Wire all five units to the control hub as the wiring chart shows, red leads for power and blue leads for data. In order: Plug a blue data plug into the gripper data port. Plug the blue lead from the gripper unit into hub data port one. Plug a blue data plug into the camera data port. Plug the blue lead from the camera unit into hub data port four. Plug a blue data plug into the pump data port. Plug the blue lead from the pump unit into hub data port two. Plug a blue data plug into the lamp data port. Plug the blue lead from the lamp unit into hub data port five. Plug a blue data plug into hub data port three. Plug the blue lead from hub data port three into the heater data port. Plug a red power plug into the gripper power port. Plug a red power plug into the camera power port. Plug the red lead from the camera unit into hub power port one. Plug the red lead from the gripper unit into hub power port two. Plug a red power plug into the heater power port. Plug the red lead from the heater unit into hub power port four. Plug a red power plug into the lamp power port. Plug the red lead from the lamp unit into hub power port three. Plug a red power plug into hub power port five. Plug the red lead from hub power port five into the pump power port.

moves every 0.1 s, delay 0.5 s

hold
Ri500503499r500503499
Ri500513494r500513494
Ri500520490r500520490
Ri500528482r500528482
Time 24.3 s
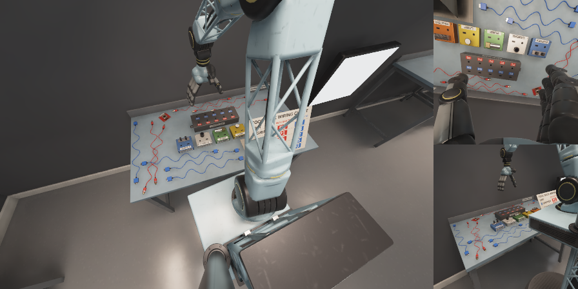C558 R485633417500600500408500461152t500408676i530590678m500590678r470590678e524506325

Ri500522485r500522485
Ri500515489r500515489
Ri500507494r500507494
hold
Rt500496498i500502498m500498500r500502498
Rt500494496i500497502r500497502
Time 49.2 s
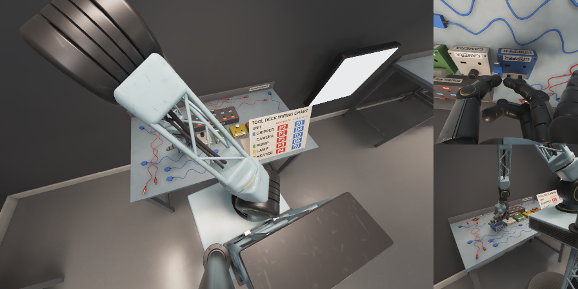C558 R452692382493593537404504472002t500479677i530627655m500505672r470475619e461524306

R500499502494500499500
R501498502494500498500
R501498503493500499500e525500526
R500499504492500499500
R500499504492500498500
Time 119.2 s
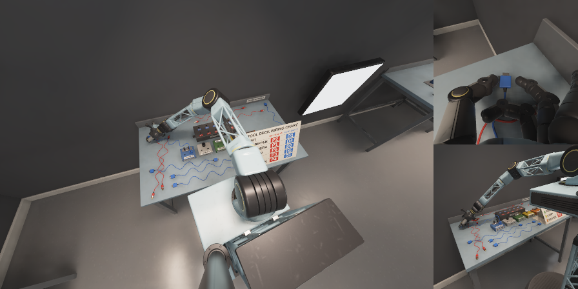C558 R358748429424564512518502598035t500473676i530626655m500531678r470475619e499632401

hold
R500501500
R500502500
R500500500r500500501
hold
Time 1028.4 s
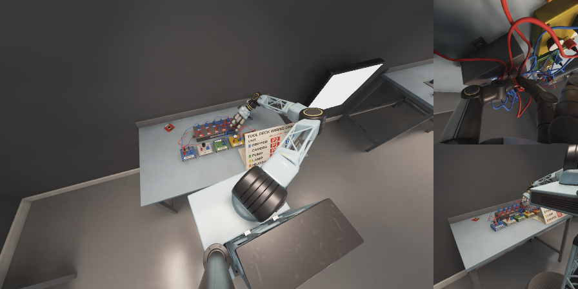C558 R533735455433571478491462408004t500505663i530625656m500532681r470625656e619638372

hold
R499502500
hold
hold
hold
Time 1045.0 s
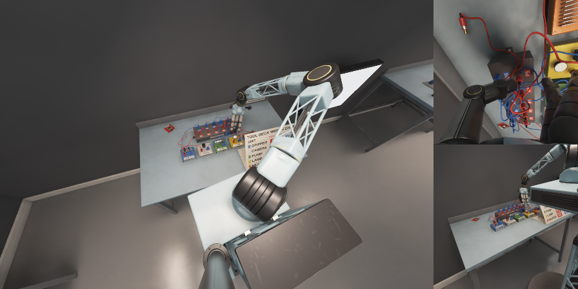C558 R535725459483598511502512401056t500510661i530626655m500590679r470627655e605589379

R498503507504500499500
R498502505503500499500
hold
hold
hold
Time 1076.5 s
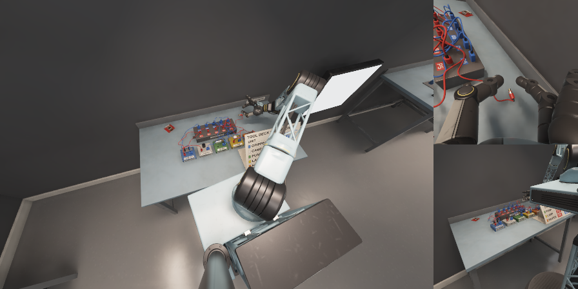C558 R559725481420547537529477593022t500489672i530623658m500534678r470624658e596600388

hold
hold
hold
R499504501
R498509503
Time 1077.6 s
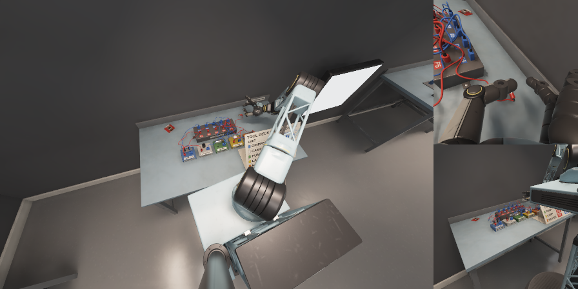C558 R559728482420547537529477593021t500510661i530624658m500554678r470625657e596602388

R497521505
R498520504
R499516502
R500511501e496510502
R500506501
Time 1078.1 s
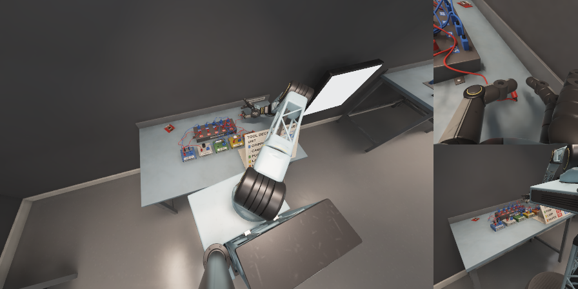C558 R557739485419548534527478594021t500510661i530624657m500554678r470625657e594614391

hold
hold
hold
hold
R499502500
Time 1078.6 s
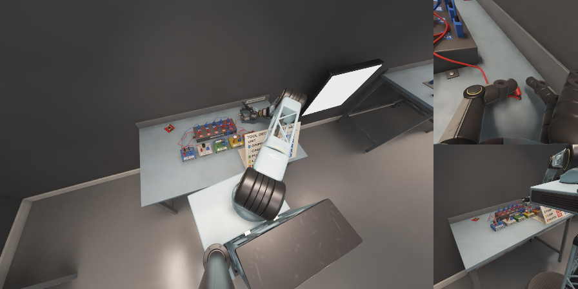C558 R556747487419548534526478594021t500510661i530625657m500554678r470625657e592623393

R499504500501500500500
R499507500502501500500
R499508501503501500500
R499509501503500500500
R499510502503500501500
R499511502
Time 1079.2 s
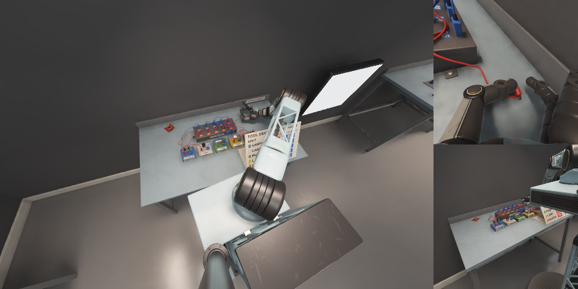C558 R556747487419548534526478594021t500510661i530625657m500554678r470625657e591624393

R500510501501501500500
R500507501
R500505501
R500503501
hold
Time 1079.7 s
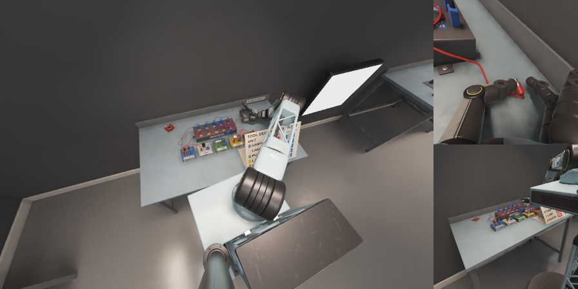C558 R556751488419546537527474593021t500510661i530625657m500554678r470625657e592629392

hold
hold
R500502501
hold
R500502501
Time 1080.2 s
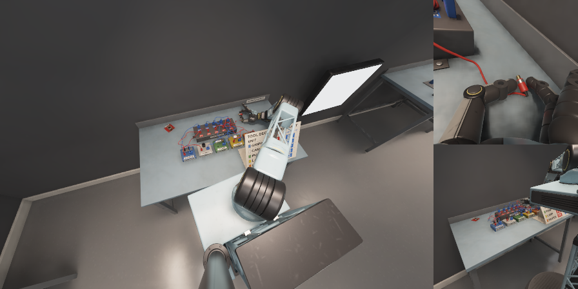C558 R555755489420546538528473592021t500510661i530625657m500554678r470625657e592633392

hold
R500502501
hold
hold
R500502501500500500500
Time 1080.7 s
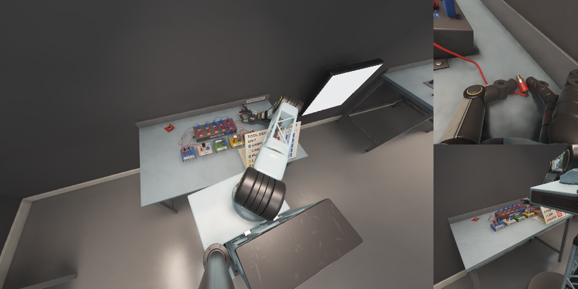C558 R556755489420546538528473592021t500511660i530625657m500554678r470625657e592633393

R500501501498500500500
hold
R500500501499499500500
R501500501
R502500502
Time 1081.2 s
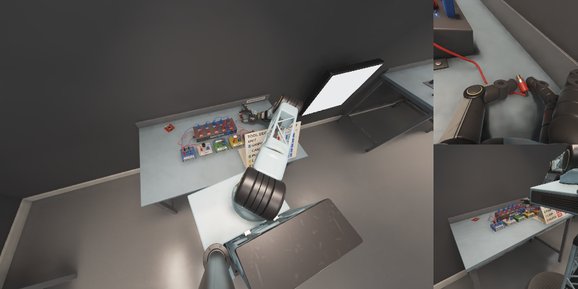C558 R556755489420546538528473592021t500511660i530625657m500554678r470625657e592633393

R502500502
R502500502
R502501502
R502501502
R502501502
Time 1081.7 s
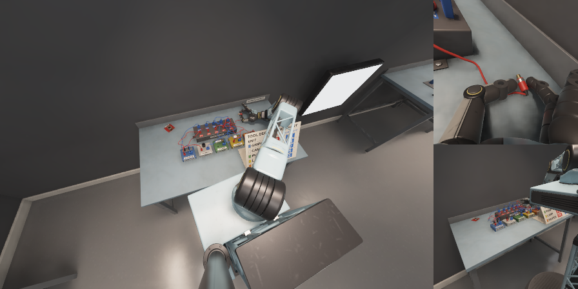C558 R556755489420548536527476593021t500511661i530625657m500554678r470625656e591633393

R502501502
hold
hold
hold
hold
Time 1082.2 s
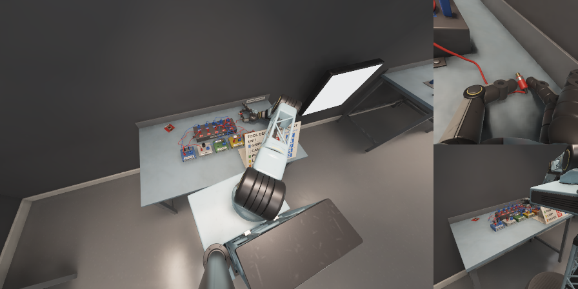C558 R557755490420548536527476593021t500511661i530625657m500554678r470625656e591634393

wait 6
R500500499
R500499499
R500498500
hold
R500498501
R500499502500499500500
R500499502500498500500
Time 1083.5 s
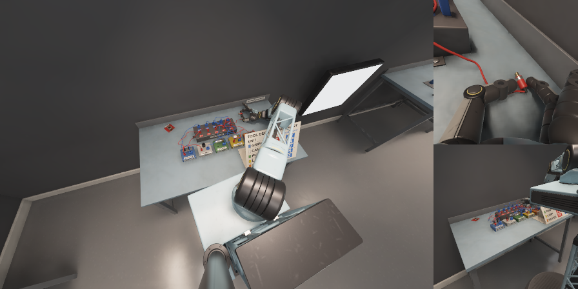C558 R558755490420548536527475593020t500511660i530625657m500554678r470625656e591635393

R499500502500498500500
R500500503500498500500
hold
R501500502500499500500
R501500501
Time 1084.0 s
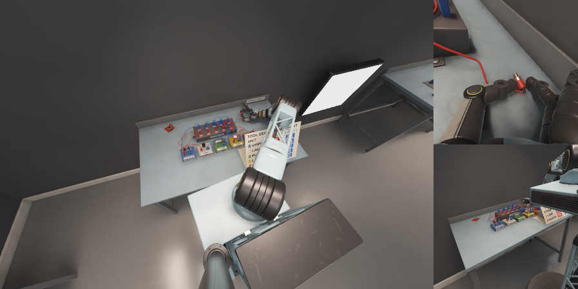C558 R558754491419548535526476593021t500511661i530625657m500554678r470625656e591635393

R500501501
R500502500
hold
hold
R500501500
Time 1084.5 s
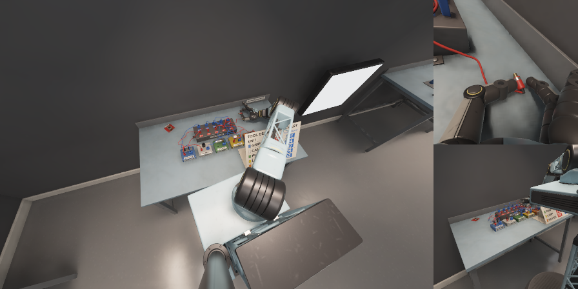C558 R558754492418548533524476594021t500511661i530625657m500554678r470625656e589638393

hold
hold
R500499500
R500498500
R500497500
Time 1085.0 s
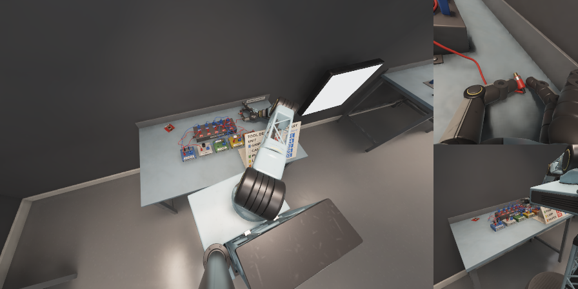C558 R558755492418548533524476594020t500511660i530625656m500554678r470626656e589638393

R500496500
R500497501500499500500
R500498501
R500499502
R500499503500499500500
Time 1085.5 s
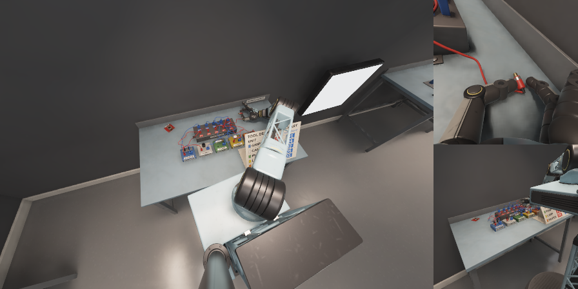C558 R558754492418548533524476594020t500511660i530625656m500554678r470626656e589638393

R500500503
R500501502
R500501501r500502498
R500502501
R500503501
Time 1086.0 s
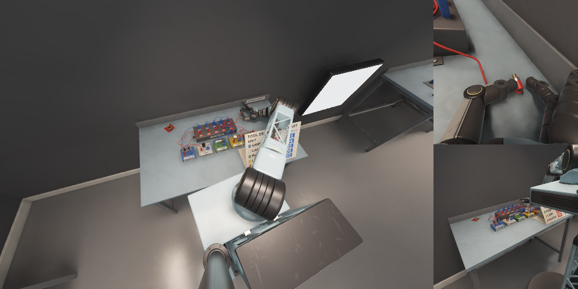C558 R558753493418548532523476594020t500511660i530625656m500554678r470626656e589638393

R500503500
R500502500
R500502500
R499503500
hold
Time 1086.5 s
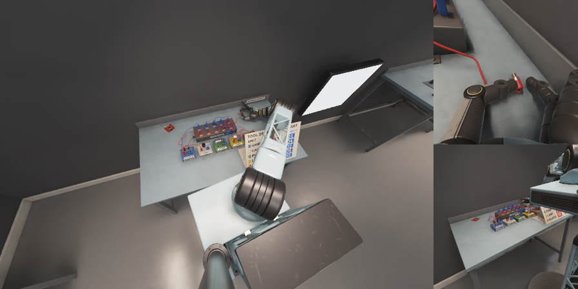C558 R558754494418548531522476595020t500511660i530625656m500554678r470626656e588640393

hold
hold
hold
R500502500500498501500
R500502500499497501500
R499503500499497500500
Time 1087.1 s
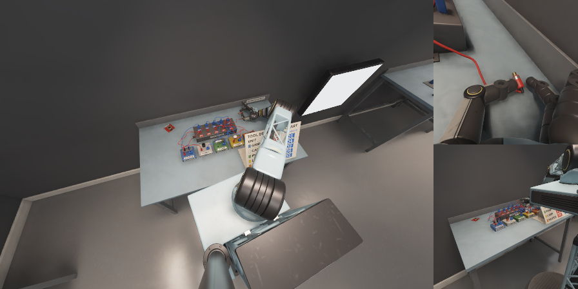C558 R558755494418548531522476594020t500511660i530625656m500554678r470626656e588642393

R499502499499497500500
hold
R499502500499498500500
hold
hold
hold
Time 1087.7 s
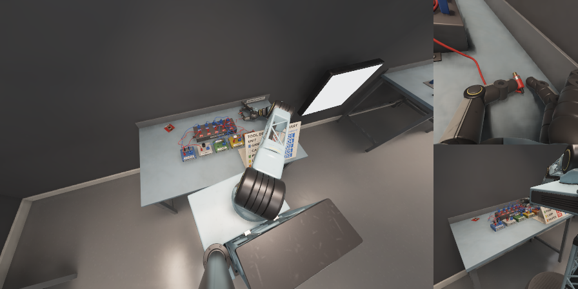C558 R558755494417548528519477595020t500511660i530625656m500554678r470626656e587644393

Rm500485500
Rm500488501
Rm500488501
Rm500489501
Rm500489500
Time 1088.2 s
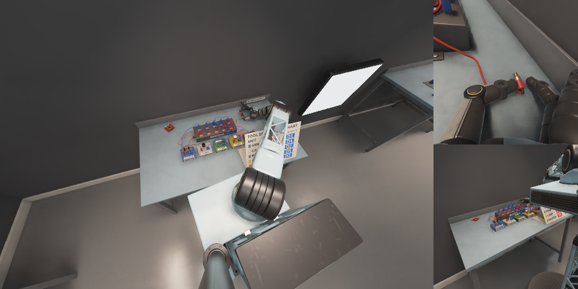C558 R558755494416548525516478596020t500512660i530625656m500554678r470626656e586646394

Rt500498502m500488500
Rt500497504m500488499
Rt500496506
hold
Rt500496506m500490499
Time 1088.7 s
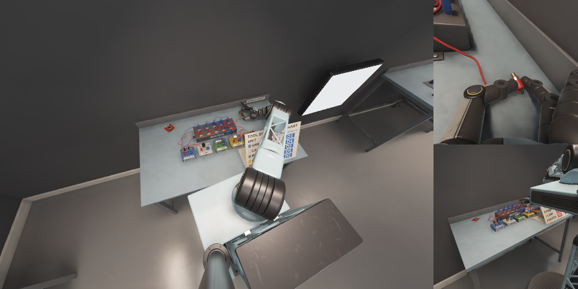C558 R558755494416548526516478596007t500511660i530626656m500542679r470626656e586646394

Rt500495506
hold
hold
hold
hold
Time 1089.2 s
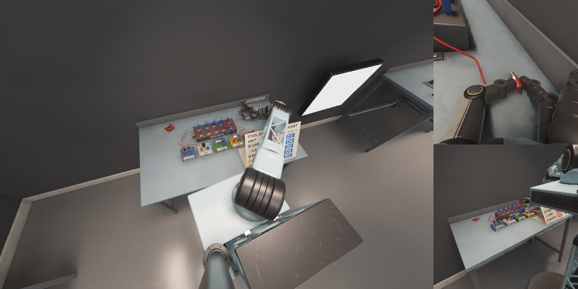C558 R558754494416548526516477596006t500509663i530626656m500539681r470626656e586646394

hold
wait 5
R498504499
hold
R499503500
R499502500
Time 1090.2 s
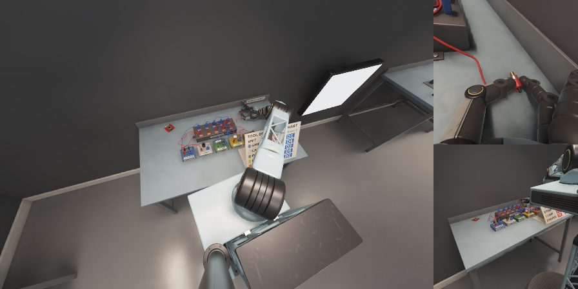C558 R558754494416548526516477596007t500508666i530626656m500539681r470626656e586646394

R499502500
R499501499
R498500499
R498499499
R499498500
R500497500t500499500
R500496500t500501498
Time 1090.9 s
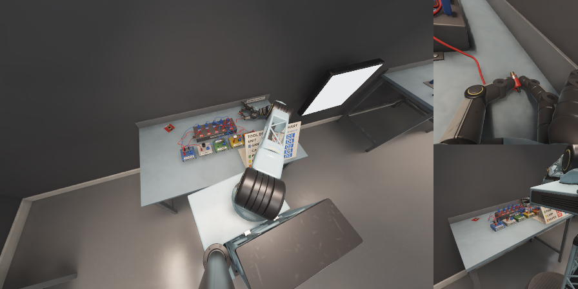C558 R559754494416548526516477596008t500507667i530626656m500538681r470626656e586646393

R500496500t500503497m500494499
R500497500t500503496
hold
Rt500502497
hold
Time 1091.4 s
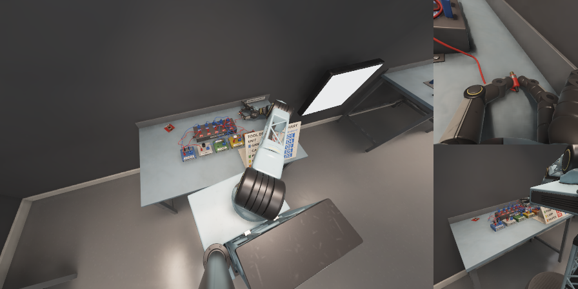C558 R558753494416548525516478596009t500504669i530626656m500535681r470626656e586645393

hold
Rt500502498m500489497
Rt500502497m500485497
hold
Rt500503497
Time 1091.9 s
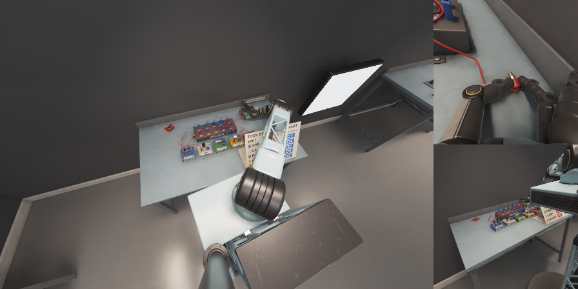C558 R559752494416548526516478596007t500505666i530626656m500535681r470626656e586644394

Rm500488498
Rt500504497m500489498
hold
hold
hold
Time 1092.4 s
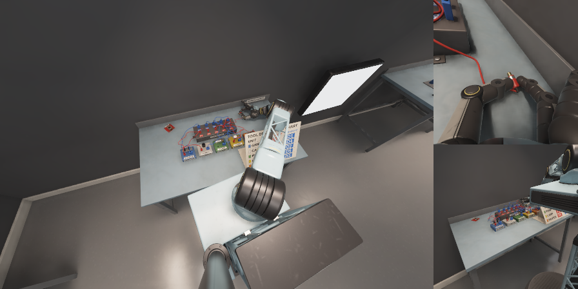C558 R559752494416548525516478596006t500504665i530626656m500533680r470626656e586644394

R499498499
R499496499
R499495499
R499495499
R500495500
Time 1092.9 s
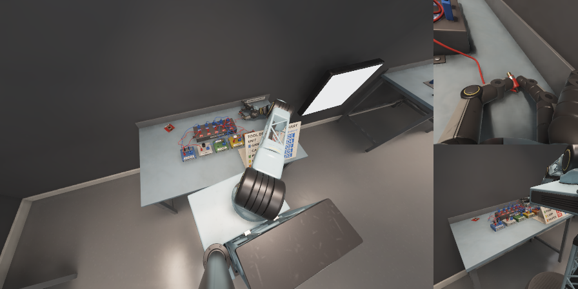C558 R559752494416548525516478596006t500503665i530626656m500532681r470626656e586644394

R500494499
R499493499
R499491499
R498490498
R498489498
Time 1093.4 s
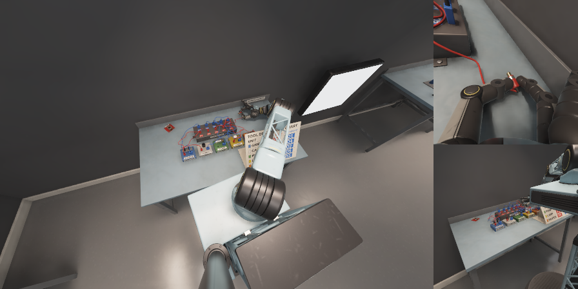C558 R558750494416548526517478596006t500504665i530626656m500532681r470626656e587641394

R498488498499500499500
R499488497499500498500
R499487498499500497500e495477504
R499488497499499497500
R498486497498499496500
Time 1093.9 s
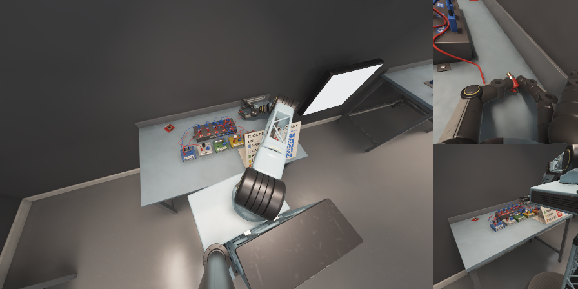C558 R558746493416548526517478596006t500504665i530626656m500532681r470626656e587635394

R498483497498499496500
R497483495498499495500
R496483494498499494500
R496482494498499494500
R495482494498499494500
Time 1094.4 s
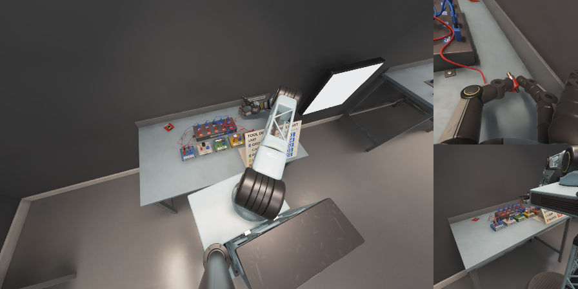C558 R557737492418552525516479596005t500504665i530626656m500532681r470626656e587623395

R495483493497499494500
R495483492497499493500
R494483491498498493500
R493483490498498493500
R493485490498498492500
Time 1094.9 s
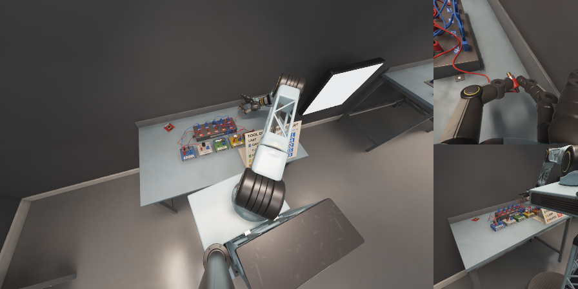C558 R555729489423560522513481597005t500504665i530626656m500532681r470626656e583607396

R492485489498497491500
R491486488498497491500e476469500
R491487488498497491500
R491488489498497490500
R490490488498497490500
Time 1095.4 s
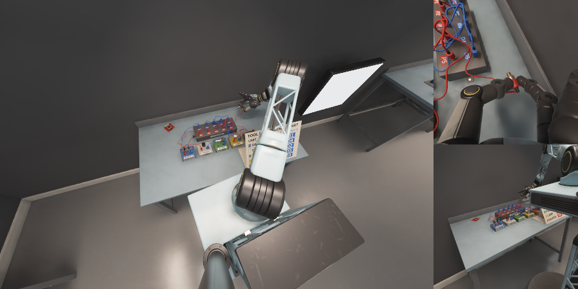C558 R553720484431570518509483598005t500504665i530626656m500532681r470626656e576590395

R489488488499496490500
R489490488499496489500
R488491488500495488500
R486492487500495488500
R486491487500494488500
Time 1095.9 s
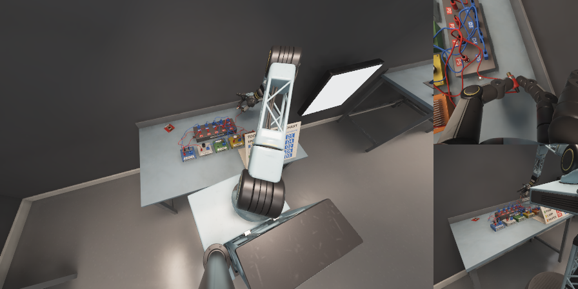C558 R549716479442580514502485599005t500504665i530626656m500532681r470626656e564576394

R486492488500494488500
R485493488501494488500
R484494488502493488500
R484495488502492488500
R484496488502492488500
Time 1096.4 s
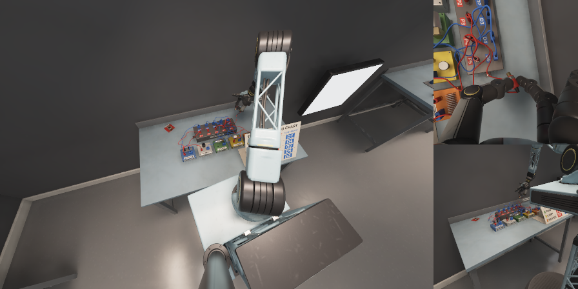C558 R542711472459591509491486599005t500504665i530626656m500532681r470626656e549563391

R484496488503492489500
R484497488504491489500
R484497488504491489500
R483498488505491490500e465490487
R483499488505490490500
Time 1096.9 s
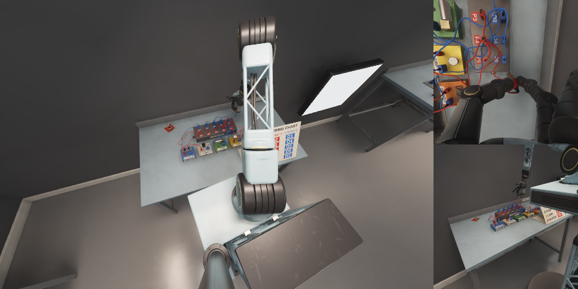C558 R535708465478597508476486596005t500504665i530626656m500532681r470626656e532554387

R484499488505490491500
R485500488506490492500
R485501487506490492500
R485501487506490493500
R485502487507490494500
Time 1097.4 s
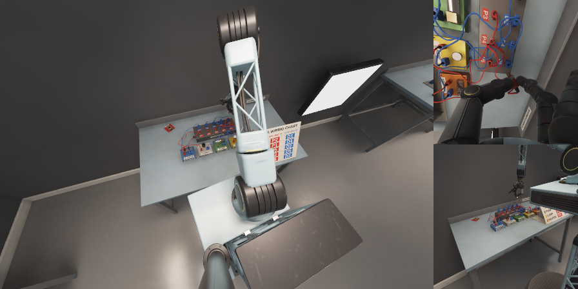C558 R528707460493599513460485590005t500504664i530626656m500532681r470626656e516548380

R486503487507490495500
R488502486506490495500
R487502486506490496500
R488503486507490497500
R490505486507491498500
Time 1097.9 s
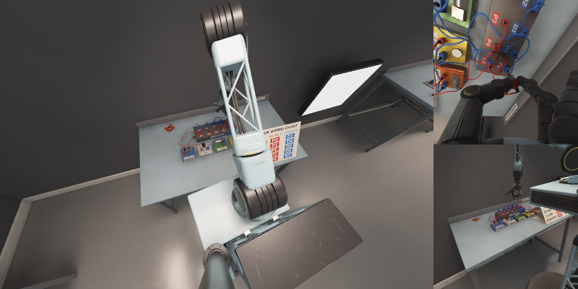C558 R519707453505597525440483578005t500504664i530626656m500532681r470626656e505543374

R490505486506491498500
R491504487505492499500
R493503488504494500500
R496503491503496500500
R497502495502497500500
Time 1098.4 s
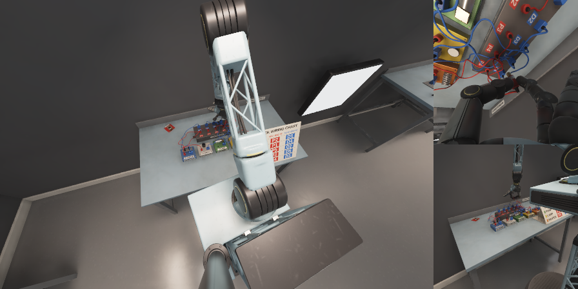C558 R513708447506593537427479565005t500504664i530626656m500532681r470626656e505540371

R497501498
hold
hold
hold
R499501496502498500500
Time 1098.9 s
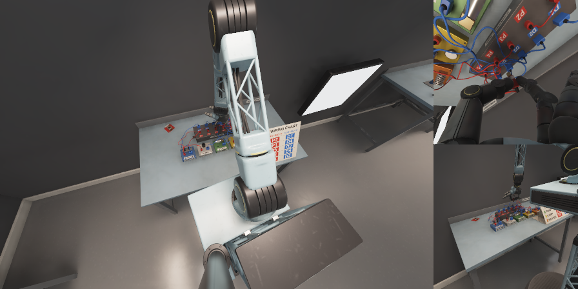C558 R508710440503589546418476552005t500504664i530626656m500532681r470626656e509539372

R498503493503497501500
R498504492503496501500
R497503493503496500500
R497505489504495500500
R496507485505494501500
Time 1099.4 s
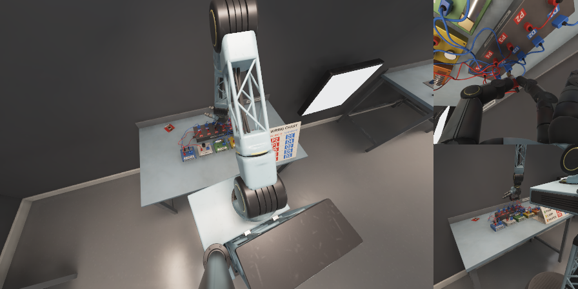C558 R508711440502589546418475552005t500504664i530626656m500532681r470626656e511539372

R497509484505493502500
R498509485504494502500e518510511
R498509484504494502500
R498509484504494502500
R500509484504495502500
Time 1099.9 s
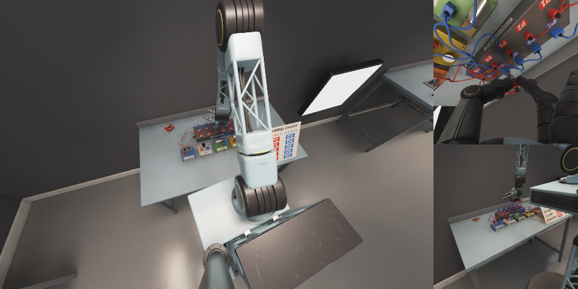C558 R507713435498585552414472543005t500504664i530626656m500532681r470626656e515540374

R500509484504495502500
R501510484504496502500
R501510485504496503500
R501510485503496503500
R501510485503496502500
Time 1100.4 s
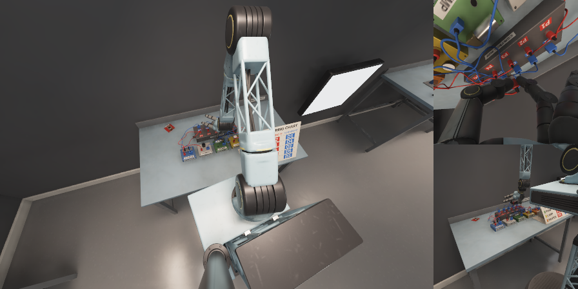C558 R505717427489581558411466531005t500504664i530626656m500532681r470626656e522546380

R501510485503497502500
R501511485503497502500
R502511485502497502500e510521512
R502510486502497502500
R501508489502497502500
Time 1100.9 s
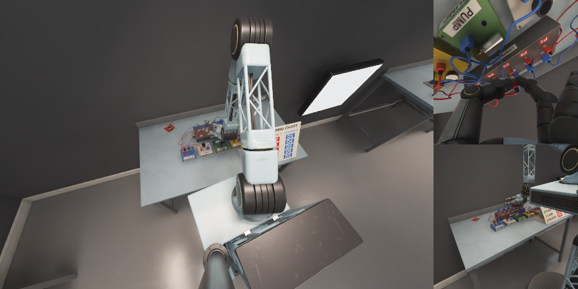C558 R505722418481576562411461522005t500504664i530626656m500532681r470626656e527554386

R500508490502498501500
R500508490
R501508490
R501508491
R501508491
